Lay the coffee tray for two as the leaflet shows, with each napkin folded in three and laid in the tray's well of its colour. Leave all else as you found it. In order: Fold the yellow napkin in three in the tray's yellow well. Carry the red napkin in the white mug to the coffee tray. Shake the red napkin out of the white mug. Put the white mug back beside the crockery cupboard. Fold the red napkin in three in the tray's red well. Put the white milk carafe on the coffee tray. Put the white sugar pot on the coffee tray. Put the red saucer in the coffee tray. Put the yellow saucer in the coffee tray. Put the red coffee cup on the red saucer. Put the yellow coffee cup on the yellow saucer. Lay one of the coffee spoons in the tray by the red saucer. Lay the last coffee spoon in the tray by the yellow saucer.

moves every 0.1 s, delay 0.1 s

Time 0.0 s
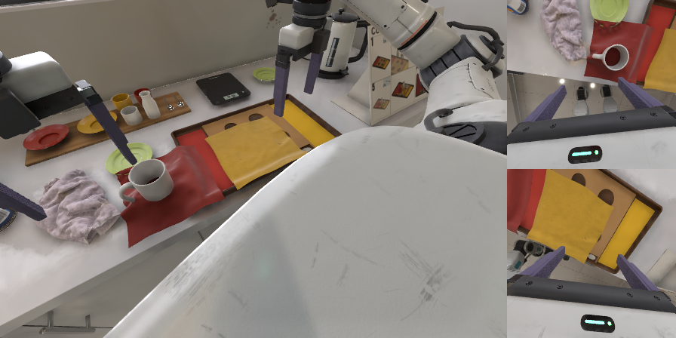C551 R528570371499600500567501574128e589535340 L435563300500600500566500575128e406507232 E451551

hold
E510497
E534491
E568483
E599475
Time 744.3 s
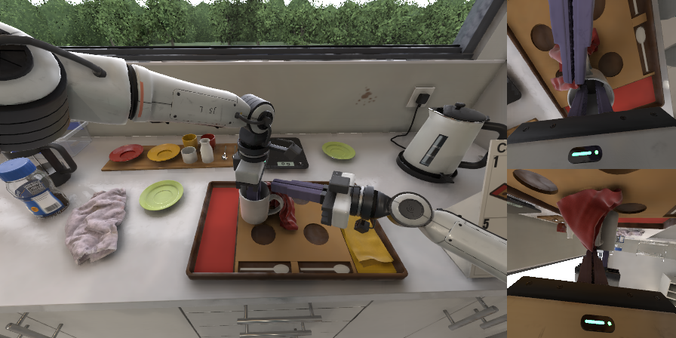C539 R514589339413520545453497412002e625578255 L502610338500600501480501402019e447516292 E497539

R502502500 L501500501500495500500
L500500500
hold
hold
hold
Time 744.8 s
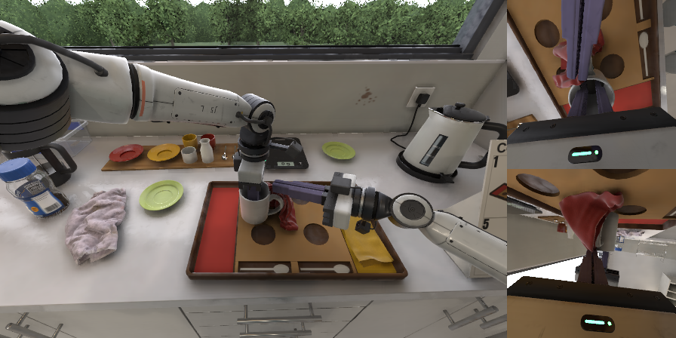C539 R514590339413520545453497412002e625578254 L502610338500600501484501401019e448516292 E497539

L500500500500500500540
L500500500500499500540
L500500500500499500540
L500500500500500500540
L500500500500501500540
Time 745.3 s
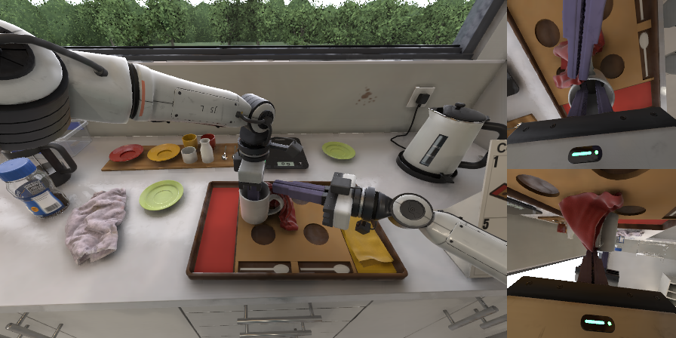C539 R514590339413520545453497412002e625578254 L502610338500600501485501401033e448516292 E497539

L500500500499500500537
hold
L500500499500500500500
hold
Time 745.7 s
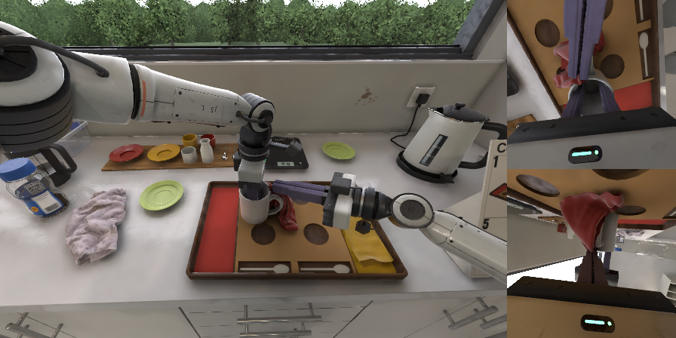C539 R514590339413520545453497412002e625578254 L502610338500600500485500401035e448516292 E497539

hold
hold
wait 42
R499499500500499499500
R498499500500497498500 L500499500
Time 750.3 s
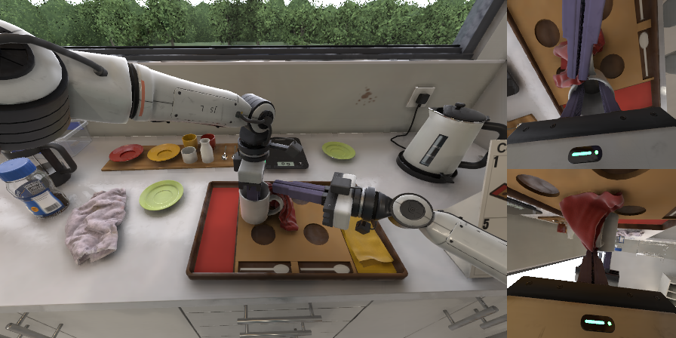C539 R514590339413520545454497411002e625578254 L502610338500600501485501401036e448516292 E497539

R497498500499495497500 L500498500
R496496499499494496500 L501497500
R495495499499493495500 L501496500
R495495499499493495500 L500495500
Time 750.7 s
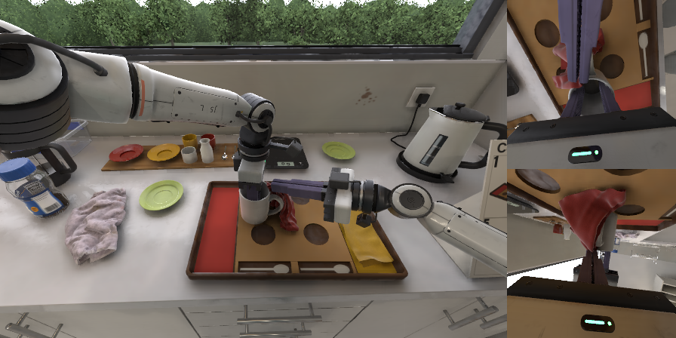C539 R513589339411525538460498408002e623577259 L502609338500600500485500401036e448516292 E497539

R494495499499492495500 L500496500
R493495499499492495500 L501496500
R493494498499491495500 L502496500
R493494498499491495500 L502496500
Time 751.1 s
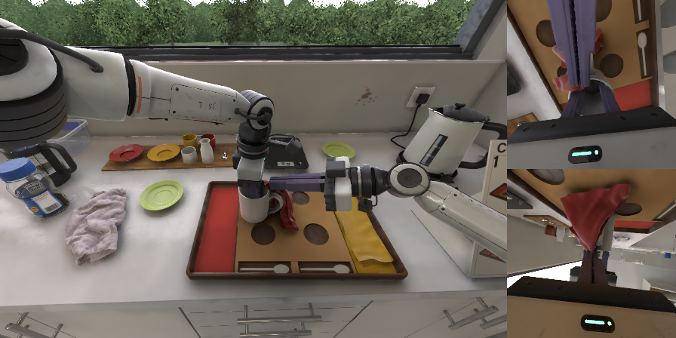C539 R512587339410533528471500404002e620575265 L502608338500600500485500401036e447515292 E497539

R492494498499492496500 L502497500
R492495498499493496500 L502497500
R492495498499494498500 L503497499
R493496498499496500500
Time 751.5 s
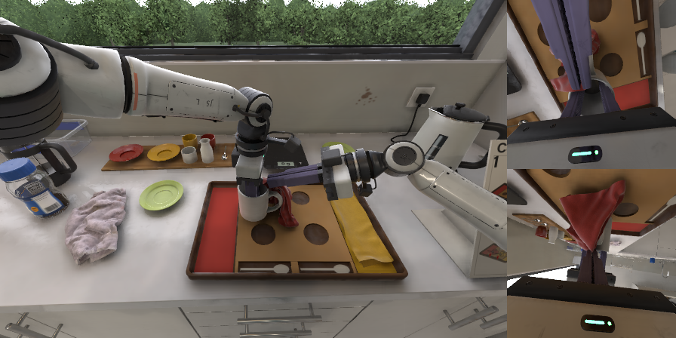C539 R511586339411542518481501402002e617573271 L501606338501600500485500401036e446514292 E497539

R494497498500498501500
hold
hold
hold
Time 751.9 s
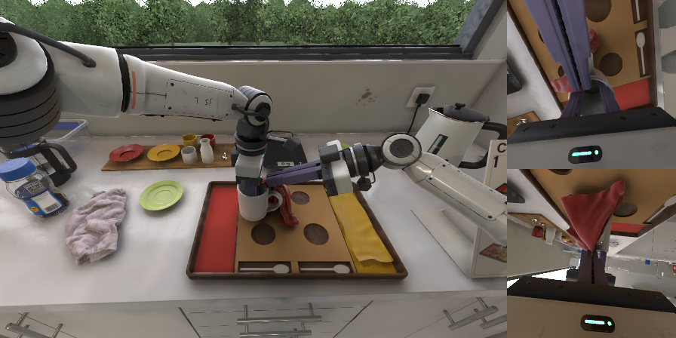C539 R510585339411543516483501402002e617573272 L501606338501600500485500401036e446514292 E497539

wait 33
R494496498
R494494497 L504500499
R494493497500499502500
R494493498 L504501499
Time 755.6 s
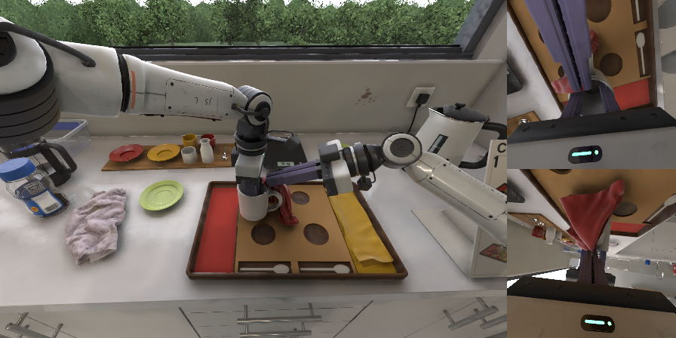C539 R510585339411543516483501402002e617572272 L502606338501600500485500401036e446514292 E497539

R494492498 L503502500
R494491497
R494491498 L503503499
R495490498
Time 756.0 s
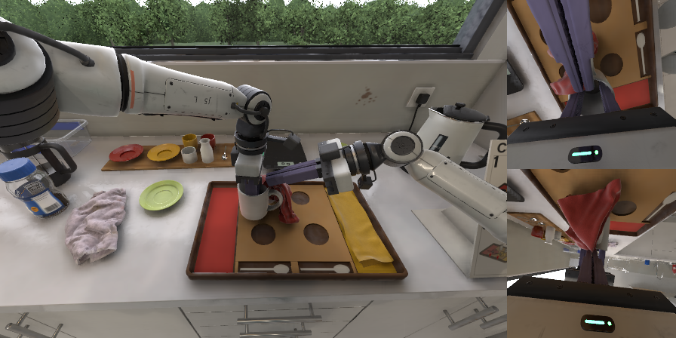C539 R510584338411544516483501401002e617572272 L502606339502600500485501401036e446514292 E497539

hold
L502504498
hold
hold
R493490499
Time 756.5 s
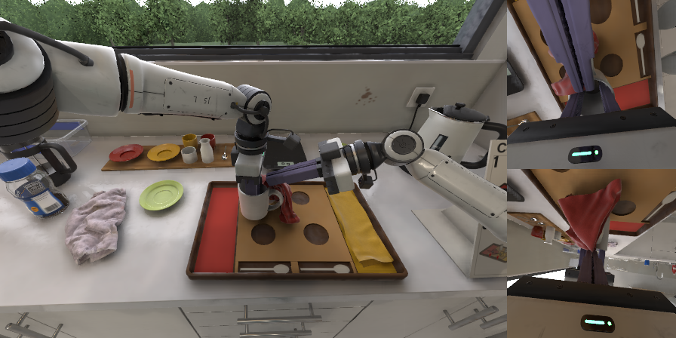C539 R510584338412544516483500401002e617572272 L502606339502600500485501401036e446514292 E497539

hold
R492489499 L502505498
R492488499 L503506498
R492487499
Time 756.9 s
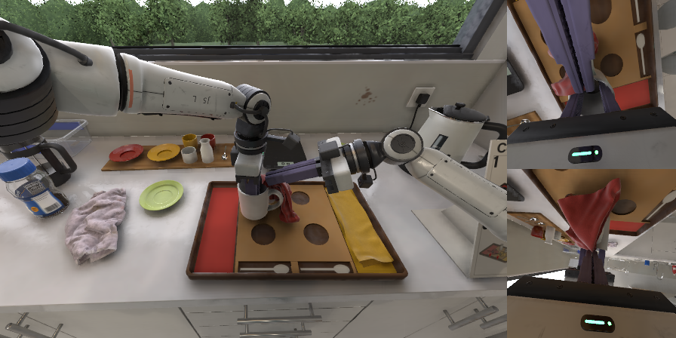C539 R510584338412545516483500401002e617571273 L502605339503600501485501401036e446514292 E497539

R491487499
R491487499
L503507497
hold
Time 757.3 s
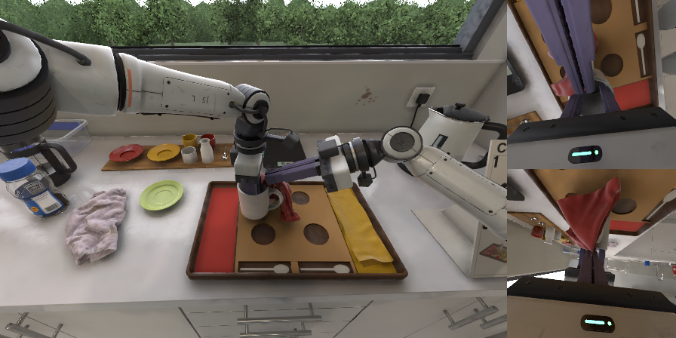C539 R510583338412545515483500401002e616571273 L502605339503600501485501401036e445514292 E497539

hold
hold
hold
hold
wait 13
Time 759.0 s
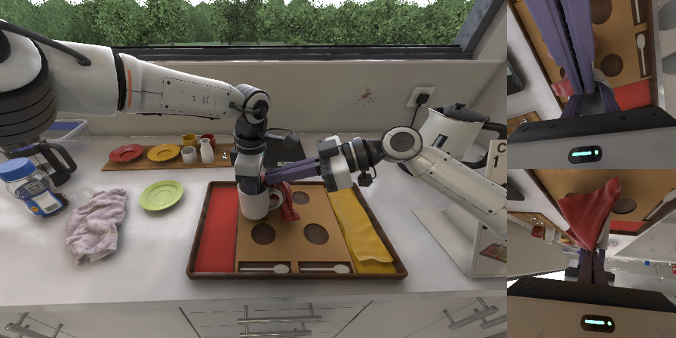C539 R510583338412545515483500401002e616571273 L502605339503600501485501401036e445514292 E497539

hold
hold
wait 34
R492488499 L504506497
R490488499 L505506497
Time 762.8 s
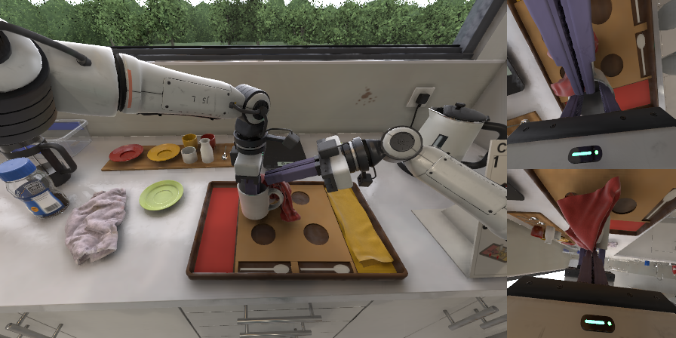C539 R509583338412545515483500401002e616571273 L502605339503600501485501401036e445514292 E497539

R489488499
R489488499 L506507497
R488488499 L507507496
L508506496
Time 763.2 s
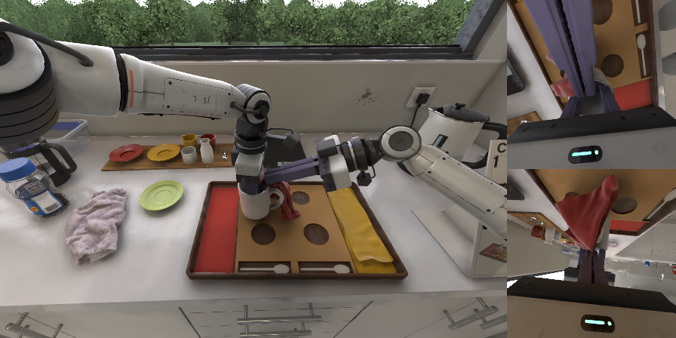C539 R509583339412546516483500401002e616571274 L502606339503600501485501401036e446515292 E497539

R488488498 L507506496
hold
hold
hold
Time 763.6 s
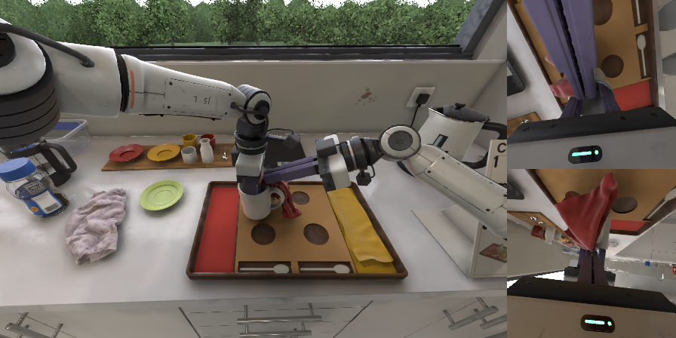C539 R509583339412546516483501402002e616571274 L503606339503600501485501401036e446515292 E497539

R488490499 L508506496
R486490499
R486489498 L509505496
R486488499 L509505495
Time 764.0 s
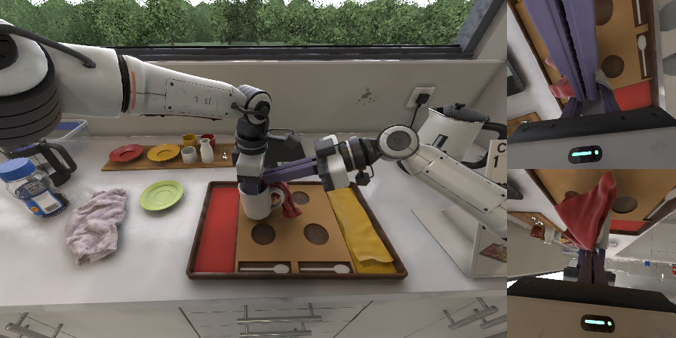C539 R508583339413546516483500402002e615571274 L503606339503600501485501401036e446515292 E497539

R485488498 L511505495
R484489498 L511505495
R485489498
hold
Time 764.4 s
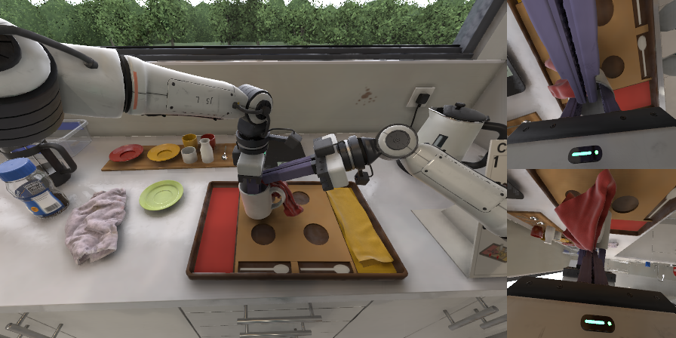C539 R508583339413546516483501402002e615571275 L503606339503600501485501401036e446515292 E497539

hold
R484489498 L511505494
R483489498 L512505494
R482489498 L513505494
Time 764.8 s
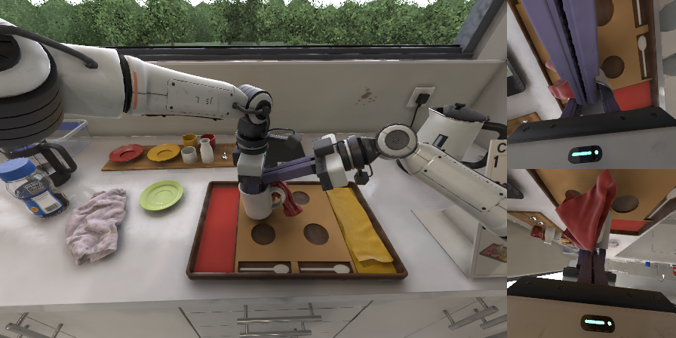C539 R507583339413547516483501402002e615571275 L503606339503600501485501401036e447515292 E497539

R482489498 L513505494
R481489498 L514505494
R480489498 L515505494
hold
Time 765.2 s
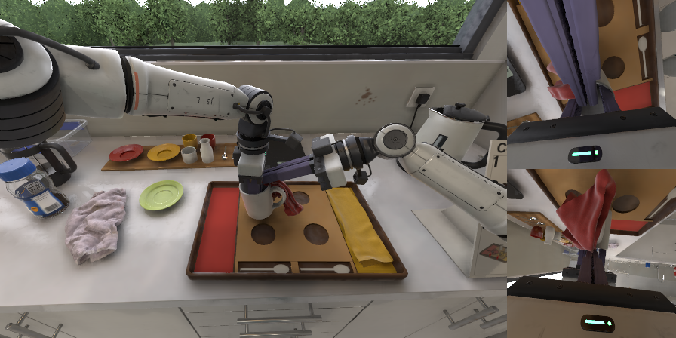C539 R507583339413547516482501402002e614571276 L504606340503600501485501401036e447515292 E497539

L514505493
hold
hold
hold
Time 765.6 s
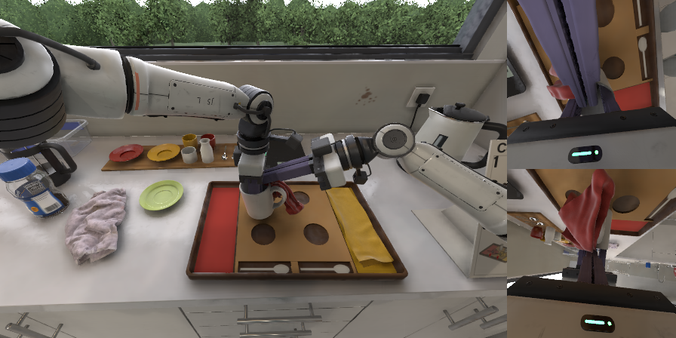C539 R507583339413547516482501402002e614570276 L504606339504600501485501401036e447515292 E497539

R480488497 L514505493
R479488497 L515505493
R478487497 L516505493
R478487497 L517505493
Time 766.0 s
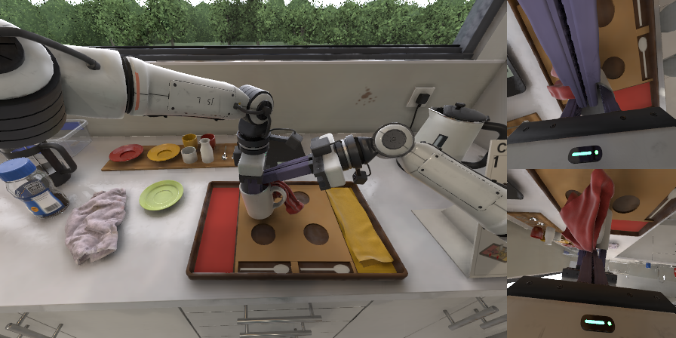C539 R507583339414548516482501402002e614570276 L504606340504600501486501401036e447515292 E497539

R477487497 L518505492
R476488497 L518505492
L518505492
hold
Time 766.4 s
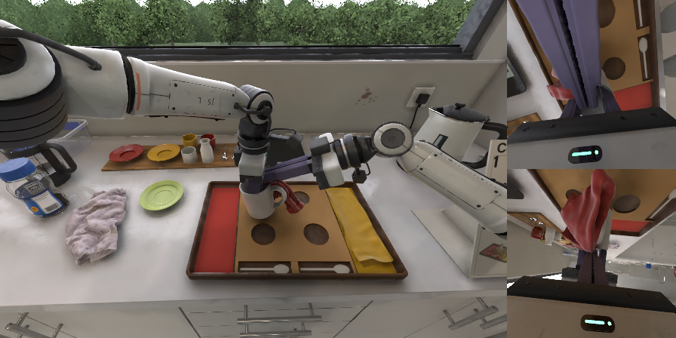C539 R506583340414548516482501402002e614570276 L504606340504600501486501401036e447516292 E497539

R477487496
hold
hold
hold
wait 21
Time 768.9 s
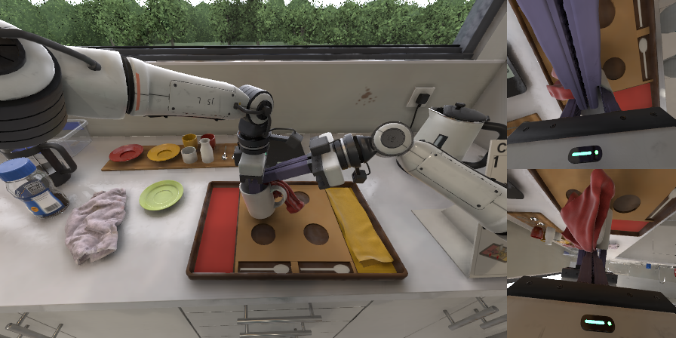C539 R506583340414548516482501402002e614570276 L504606340504600501486501401037e447516292 E497539

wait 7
R477487496
R477485496 L517506491
R477484496
R477483497 L517507492
R477482497
R476482496 L517509491
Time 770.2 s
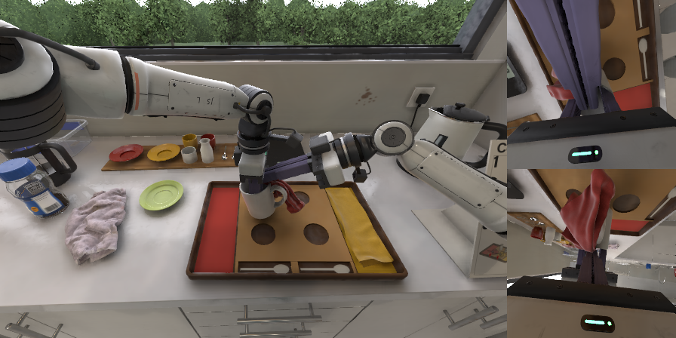C539 R506583340414549516482501402002e614570277 L505606340505600501486502401037e447516292 E497539

R476482496
hold
hold
hold
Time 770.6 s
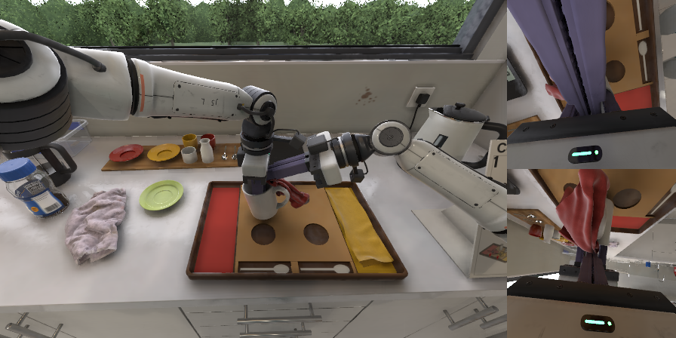C539 R505582339413547515483500402002e613570277 L506606339504600501485501401037e448516292 E497539

hold
hold
hold
hold
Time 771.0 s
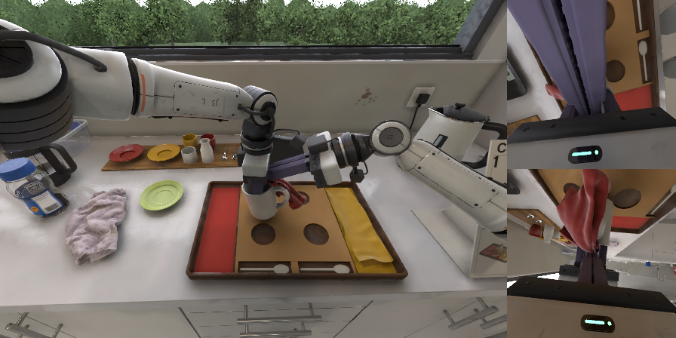C539 R505582339413547515483500402002e613570277 L506606339504600501485501401037e448516292 E497539

hold
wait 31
R486486498 L510507493
R488487498 L508507493
R490488498 L507507493
